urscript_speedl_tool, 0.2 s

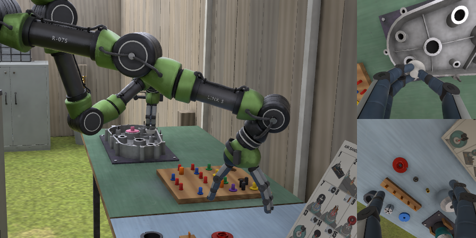R 160 434 1145, 0 100 -1, 90 0 -44, 126, tips 0 -75 146, 12 74 147, -12 74 147. L -101 439 1995, -4 100 -9, 5 9 99, 4, tips 0 10 144, 12 -13 146, -12 -10 146. Base. Camera 567, 1 20 98, 100 -3 0

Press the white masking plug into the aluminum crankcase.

speedl(in_tool([0.000, 0.000, 0.000, 0.00, 0.00, 0.00]), a=5) # right
rq_move(0) # right
set_thumb([0.000, 0.000, 0.000]) # right
set_index([0.000, 0.000, 0.000]) # right
set_middle([0.000, 0.000, 0.000]) # right
speedl(in_tool([0.110, 0.098, 0.028, 0.01, -0.02, -0.29]), a=5) # left
rq_move(255) # left
set_thumb([0.000, 0.000, 0.000]) # left
set_index([0.000, 0.000, 0.000]) # left
set_middle([0.000, 0.000, 0.000]) # left
set_base([0.000, 0.000, 0.00])
